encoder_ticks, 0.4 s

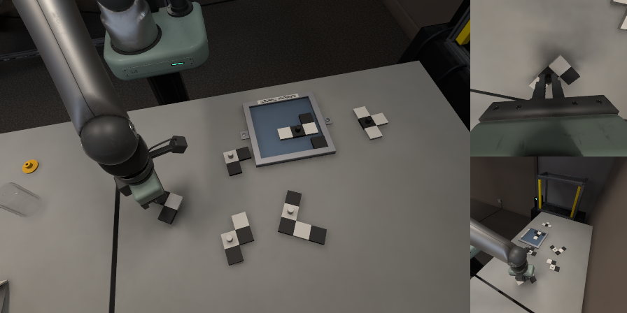R joints 4 39 14 92 -11 50 -96, 599 56 892, 0 0 -100, 94 34 0, 12. Torso joints 493. Camera 857 225 1447, -49 2 -87, 17 98 -8
2094,2489,2205,3099,1922,2621,958,12,493

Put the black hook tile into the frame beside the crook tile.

2096,2479,2208,3094,1925,2637,957,0,493
